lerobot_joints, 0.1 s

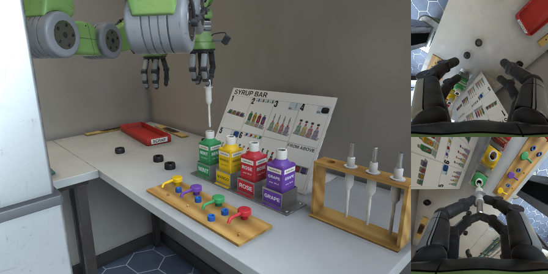R joints -42 23 67 21 123 143 -44, 478 159 1116, 0 0 -100, -87 -50 0, 9, tips 19 -12 145, 18 13 145, -18 5 142, -18 -5 142. L joints 27 -17 91 42 111 158 -61, 449 389 1097, 0 0 -100, 82 58 0, 74, tips 18 45 146, 18 -45 146, -18 -45 146, -18 44 147. Torso joints 830. Base. Camera -190 -641 1220, 62 74 -27, 76 -65 -3
{"right_j1.pos": -42.0, "right_j2.pos": 22.7, "right_j3.pos": 66.5, "right_j4.pos": 21.3, "right_j5.pos": 123.4, "right_j6.pos": 143.3, "right_j7.pos": -44.4, "right_grip.pos": 7, "right_thumb_x.pos": 18.6, "right_thumb_y.pos": -11.9, "right_thumb_z.pos": 145.0, "right_index_x.pos": 18.4, "right_index_y.pos": 12.8, "right_index_z.pos": 145.5, "right_middle_x.pos": -18.4, "right_middle_y.pos": 4.9, "right_middle_z.pos": 142.0, "right_ring_x.pos": -18.4, "right_ring_y.pos": -4.7, "right_ring_z.pos": 142.1, "left_j1.pos": 27.5, "left_j2.pos": -16.5, "left_j3.pos": 90.8, "left_j4.pos": 42.3, "left_j5.pos": 110.7, "left_j6.pos": 158.5, "left_j7.pos": -61.4, "left_grip.pos": 58, "left_thumb_x.pos": 18.4, "left_thumb_y.pos": 44.9, "left_thumb_z.pos": 146.4, "left_index_x.pos": 18.4, "left_index_y.pos": -44.8, "left_index_z.pos": 146.4, "left_middle_x.pos": -18.4, "left_middle_y.pos": -44.8, "left_middle_z.pos": 146.4, "left_ring_x.pos": -18.4, "left_ring_y.pos": 44.5, "left_ring_z.pos": 146.6, "t1.pos": 830.4, "forward.pos": 0.0, "left.pos": 0.0, "turn_left.pos": 0.0}

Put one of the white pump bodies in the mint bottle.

{"right_j1.pos": -41.9, "right_j2.pos": 22.5, "right_j3.pos": 65.9, "right_j4.pos": 22.0, "right_j5.pos": 123.9, "right_j6.pos": 142.7, "right_j7.pos": -44.0, "right_grip.pos": 0, "right_thumb_x.pos": 18.5, "right_thumb_y.pos": 12.9, "right_thumb_z.pos": 131.0, "right_index_x.pos": 18.4, "right_index_y.pos": -24.2, "right_index_z.pos": 122.5, "right_middle_x.pos": -18.4, "right_middle_y.pos": -22.1, "right_middle_z.pos": 124.8, "right_ring_x.pos": -18.4, "right_ring_y.pos": 22.2, "right_ring_z.pos": 124.0, "left_j1.pos": 27.5, "left_j2.pos": -16.4, "left_j3.pos": 90.7, "left_j4.pos": 42.3, "left_j5.pos": 110.8, "left_j6.pos": 158.4, "left_j7.pos": -61.4, "left_grip.pos": 59, "left_thumb_x.pos": 18.4, "left_thumb_y.pos": 45.0, "left_thumb_z.pos": 146.4, "left_index_x.pos": 18.4, "left_index_y.pos": -45.1, "left_index_z.pos": 146.4, "left_middle_x.pos": -18.4, "left_middle_y.pos": -45.1, "left_middle_z.pos": 146.4, "left_ring_x.pos": -18.4, "left_ring_y.pos": 44.8, "left_ring_z.pos": 146.6, "t1.pos": 830.3, "forward.pos": -0.1, "left.pos": 0.2, "turn_left.pos": 0.0}
